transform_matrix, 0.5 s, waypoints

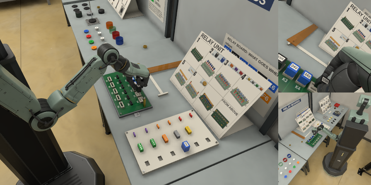R 116 550 77, 1 2 -100, 31 95 2, 4, tips 19 40 148, 21 74 150, 8 54 76, -13 52 68. Base. Camera 718 96 784, -56 43 -71, 61 79 -1
matrix: -0.950 0.310 0.014 0.116 0.311 0.950 0.018 0.550 -0.008 0.021 -1.000 0.077; gripper: 0.004; thumb: 0.019 0.040 0.148; index: 0.021 0.074 0.150; middle: 0.008 0.054 0.076; ring: -0.013 0.052 0.068
base: 0.000 0.000 0.000

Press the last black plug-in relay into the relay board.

matrix: -0.948 0.317 0.008 0.114 0.317 0.948 0.029 0.550 0.002 0.030 -1.000 0.071; gripper: 0.000; thumb: 0.023 0.072 0.134; index: 0.027 0.041 0.135; ring: -0.013 0.051 0.068
